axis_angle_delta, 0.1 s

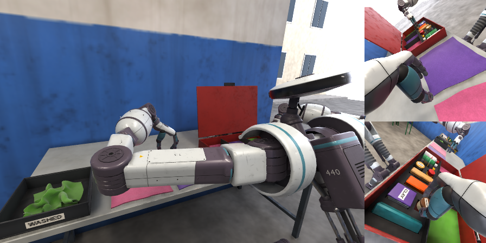R 537 -401 888, -1 0 -100, 0 100 0, 32, tips 22 31 153, 30 84 154, 6 83 154. L 623 362 925, 0 1 -100, 0 100 1, 57, tips 20 -12 153, 30 -89 156, 6 -90 155. Base. Camera -252 677 1361, 87 -40 -28, -41 -91 2

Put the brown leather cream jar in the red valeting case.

right position: 0.0 0.0 -0.4; rotation: -0.08 1.00 0.02 0.4; gripper: 1.7; thumb: 0.1 1.2 -0.3; index: 0.0 -0.7 -0.2; middle: 0.0 -0.4 -0.1
left position: 0.0 0.0 0.0; gripper: 5.7; thumb: 0.0 0.0 0.0; index: 0.0 0.0 0.0; middle: 0.0 0.0 0.0
base: 0.0 0.0 0.0
